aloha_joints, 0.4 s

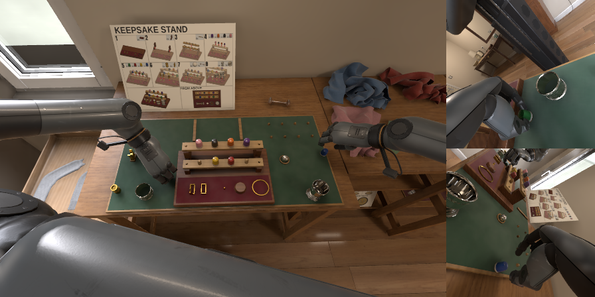R joints 59 80 -83 108 118 -20 -75, 559 -230 73, 38 4 -93, 14 99 10, 17, tips 17 23 124, 26 69 125, 6 44 75, -13 40 66. L joints 29 88 -59 120 120 -58 -114, 345 259 33, 12 -17 -98, 63 77 -5, 6, tips 16 -30 123, 25 -60 125, 6 -44 71, -13 -40 64. Torso joints 676. Base. Head 14 58. Camera 117 17 637, 51 13 -85, 24 -97 0
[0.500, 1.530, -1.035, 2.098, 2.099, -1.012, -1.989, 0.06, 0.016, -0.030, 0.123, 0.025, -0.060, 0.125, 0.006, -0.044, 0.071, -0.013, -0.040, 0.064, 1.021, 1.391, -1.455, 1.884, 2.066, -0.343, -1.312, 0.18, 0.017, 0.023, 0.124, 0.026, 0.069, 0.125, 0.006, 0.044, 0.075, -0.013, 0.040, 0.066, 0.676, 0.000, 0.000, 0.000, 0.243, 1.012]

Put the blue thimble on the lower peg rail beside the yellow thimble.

[0.522, 1.599, -0.986, 2.165, 2.154, -1.037, -1.954, 0.00, 0.018, -0.033, 0.122, 0.025, -0.057, 0.124, 0.006, -0.044, 0.067, -0.013, -0.041, 0.060, 1.020, 1.391, -1.454, 1.884, 2.067, -0.344, -1.314, 0.18, 0.017, 0.023, 0.124, 0.025, 0.069, 0.125, 0.006, 0.043, 0.075, -0.013, 0.041, 0.067, 0.676, 0.000, 0.000, 0.000, 0.242, 1.012]
